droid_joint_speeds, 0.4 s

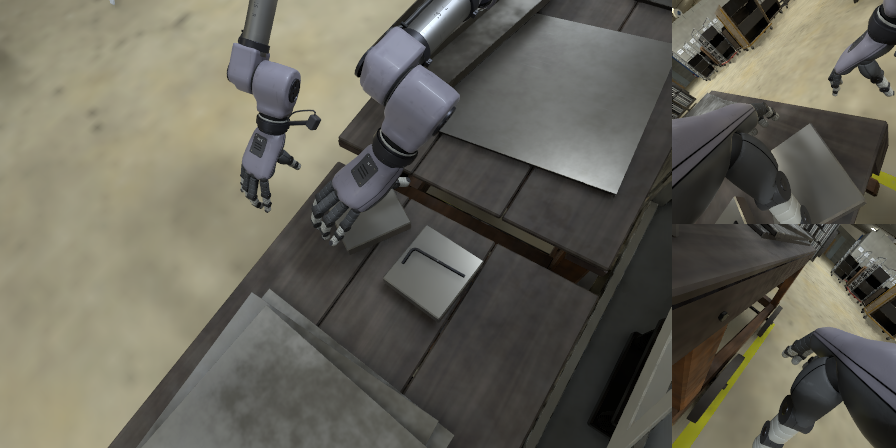R joints 42 -4 8 164 13 -164, 597 -108 647, 0 0 -100, 100 0 0, 96, tips 15 -12 123, 26 105 124, 5 106 125, -16 106 122, -40 102 103. L joints 22 -10 69 9 -60 -33, 590 128 774, -1 0 -100, -85 53 1, 96, tips 15 31 111, 28 -126 110, 5 -128 110, -18 -126 108, -44 -119 89. Torso joints 489. Base. Camera 829 388 1390, -26 -40 -88, -59 79 -18

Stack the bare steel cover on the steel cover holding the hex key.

[0.00, 0.00, -0.01, 0.00, 0.00, 0.00, 0.00, 0.000, 0.000, 0.000, 0.000, 0.000, 0.000, 0.000, 0.000, 0.000, 0.000, 0.000, 0.000, 0.000, 0.000, 0.000, 0.00, -0.01, -0.02, -0.01, 0.02, 0.00, 0.00, 0.000, 0.000, 0.000, 0.000, 0.003, 0.001, 0.000, 0.005, 0.006, 0.001, 0.004, 0.002, 0.001, 0.003, 0.001, 0.000, 0.000, 0.000, 0.000]
